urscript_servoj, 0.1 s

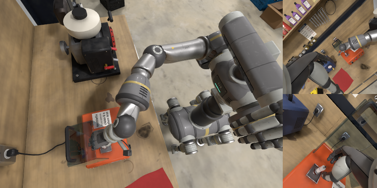R joints 116 -1 -96 61 -114 73 -114, 738 103 196, 4 -2 -100, 100 1 4, 33, tips 13 16 104, 18 62 105, 3 62 105, -10 62 102, -23 64 92. L joints 21 137 56 97 -50 95 -136, 384 197 574, 0 0 -100, -100 0 0, 81, tips 13 10 103, 18 -89 104, 3 -89 105, -11 -90 102, -24 -88 86. Torso joints 213. Camera 632 211 837, -15 -42 -90, -97 25 5
servoj([2.0330, -0.0131, -1.6788, 1.0616, -1.9833, 1.2669, -1.9894]) # right
rq_move(150) # right
set_thumb([0.013, 0.016, 0.104]) # right
set_index([0.018, 0.062, 0.105]) # right
set_middle([0.003, 0.062, 0.105]) # right
set_ring([-0.010, 0.062, 0.102]) # right
set_little([-0.023, 0.064, 0.092]) # right
servoj([0.3614, 2.3942, 0.9767, 1.6976, -0.8777, 1.6657, -2.3768]) # left
rq_move(0) # left
set_thumb([0.013, 0.010, 0.103]) # left
set_index([0.018, -0.089, 0.104]) # left
set_middle([0.003, -0.089, 0.105]) # left
set_ring([-0.011, -0.090, 0.102]) # left
set_little([-0.024, -0.088, 0.086]) # left
set_torso([0.213])

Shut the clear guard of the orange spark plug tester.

servoj([2.1022, 0.0380, -1.6696, 1.2193, -2.0003, 1.3239, -1.8970]) # right
rq_move(149) # right
set_thumb([0.013, 0.017, 0.104]) # right
set_middle([0.003, 0.063, 0.106]) # right
set_ring([-0.010, 0.063, 0.102]) # right
